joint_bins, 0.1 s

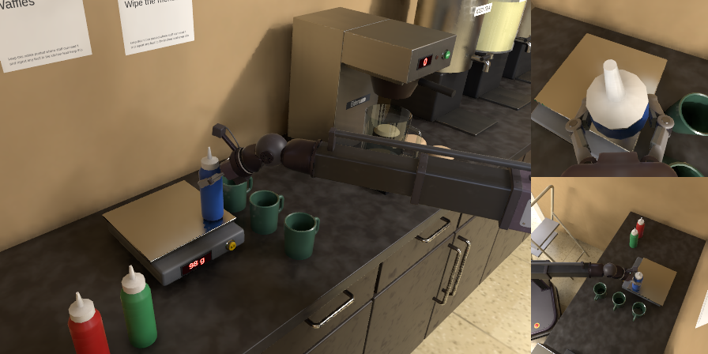R joints -72 146 186 0 -34 0, 347 929 181, 25 79 -56, 95 -31 0, 54. Torso joints 690. Camera -618 755 796, 85 3 -53, 5 -100 2

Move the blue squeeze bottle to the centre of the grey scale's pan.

128 128 128 128 128 128 174 129
